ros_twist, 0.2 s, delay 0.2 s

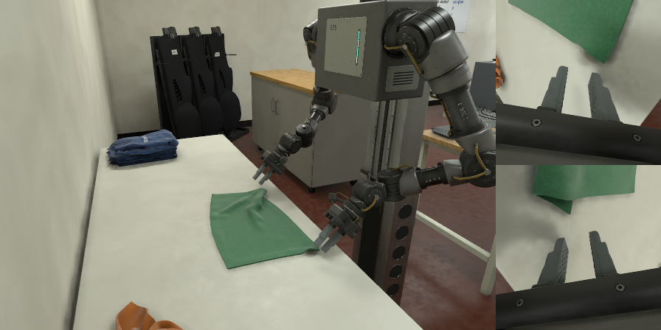R 314 -296 838, 71 0 -70, 70 0 71, 28. L 312 233 837, 71 0 -70, -70 -1 -71, 28. Base. Camera 797 997 1446, -30 -88 -36, -94 33 -2

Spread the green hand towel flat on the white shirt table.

right_twist: {linear: {x: 0.047, y: -0.072, z: 0.090}, angular: {x: 0.00, y: 0.30, z: 0.00}}
right_gripper: {position: 0.037}
left_twist: {linear: {x: 0.042, y: 0.070, z: 0.091}, angular: {x: 0.00, y: 0.30, z: 0.00}}
left_gripper: {position: 0.036}
cmd_vel: {linear: {x: 0.000, y: 0.000}, angular: {z: 0.00}}
